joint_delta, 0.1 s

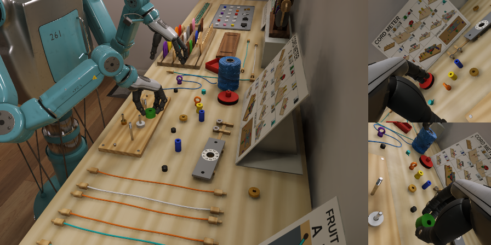R joints 39 29 -39 115 43 -79 6, 464 -96 117, 1 0 -100, 70 71 1, 23, tips 15 27 124, 21 64 125, 4 66 125. L joints 25 -4 -17 132 -10 -115 11, 437 142 181, 0 0 -100, -100 0 0, 96, tips 15 12 123, 21 -106 124, 4 -106 125. Torso joints 325. Base. Camera 814 -808 643, -26 77 -59, 95 31 -1

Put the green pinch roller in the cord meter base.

R475503488567473473545485t502512497i499493498m501495498 B500500500
